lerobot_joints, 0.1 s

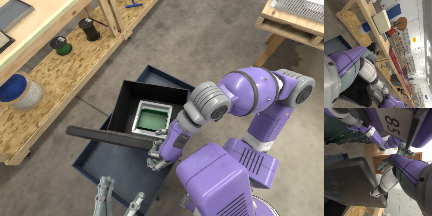R joints 27 135 54 108 -15 54 105, 380 -53 1267, 63 23 -74, -34 94 0, 70, tips 15 4 124, 23 89 125, 6 89 125, -10 40 66. L joints 137 46 -26 123 -91 90 -26, 384 76 1357, 28 -96 1, -87 -25 43, 96, tips 15 12 123, 21 -106 124, 4 -106 125, -13 -107 122. Torso joints 322. Camera 303 -18 1762, 24 -29 -93, -85 -52 -6
{"right_j1.pos": 27.0, "right_j2.pos": 134.7, "right_j3.pos": 54.4, "right_j4.pos": 107.8, "right_j5.pos": -15.3, "right_j6.pos": 54.4, "right_j7.pos": 104.6, "right_grip.pos": 73, "right_thumb_x.pos": 15.0, "right_thumb_y.pos": 4.3, "right_thumb_z.pos": 124.4, "right_index_x.pos": 23.4, "right_index_y.pos": 89.2, "right_index_z.pos": 125.4, "right_middle_x.pos": 6.1, "right_middle_y.pos": 89.3, "right_middle_z.pos": 125.1, "right_ring_x.pos": -10.1, "right_ring_y.pos": 40.3, "right_ring_z.pos": 65.9, "left_j1.pos": 136.7, "left_j2.pos": 45.9, "left_j3.pos": -25.8, "left_j4.pos": 122.9, "left_j5.pos": -91.3, "left_j6.pos": 89.7, "left_j7.pos": -26.0, "left_grip.pos": 100, "left_thumb_x.pos": 15.0, "left_thumb_y.pos": 12.0, "left_thumb_z.pos": 123.1, "left_index_x.pos": 21.1, "left_index_y.pos": -105.6, "left_index_z.pos": 124.2, "left_middle_x.pos": 3.9, "left_middle_y.pos": -106.2, "left_middle_z.pos": 125.3, "left_ring_x.pos": -12.6, "left_ring_y.pos": -106.9, "left_ring_z.pos": 121.5, "t1.pos": 322.4}

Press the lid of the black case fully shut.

{"right_j1.pos": 27.0, "right_j2.pos": 130.2, "right_j3.pos": 51.6, "right_j4.pos": 113.3, "right_j5.pos": -17.6, "right_j6.pos": 51.3, "right_j7.pos": 103.1, "right_grip.pos": 73, "right_thumb_x.pos": 15.1, "right_thumb_y.pos": 4.0, "right_thumb_z.pos": 124.3, "right_index_x.pos": 23.4, "right_index_y.pos": 89.4, "right_index_z.pos": 125.4, "right_middle_x.pos": 6.1, "right_middle_y.pos": 89.5, "right_middle_z.pos": 125.1, "right_ring_x.pos": -10.1, "right_ring_y.pos": 40.6, "right_ring_z.pos": 65.8, "left_j1.pos": 136.7, "left_j2.pos": 45.8, "left_j3.pos": -25.9, "left_j4.pos": 122.9, "left_j5.pos": -91.3, "left_j6.pos": 89.8, "left_j7.pos": -25.9, "left_grip.pos": 100, "left_thumb_x.pos": 15.0, "left_thumb_y.pos": 12.0, "left_thumb_z.pos": 123.1, "left_index_x.pos": 21.1, "left_index_y.pos": -105.6, "left_index_z.pos": 124.2, "left_middle_x.pos": 3.9, "left_middle_y.pos": -106.2, "left_middle_z.pos": 125.3, "left_ring_x.pos": -12.6, "left_ring_y.pos": -106.9, "left_ring_z.pos": 121.5, "t1.pos": 322.4}
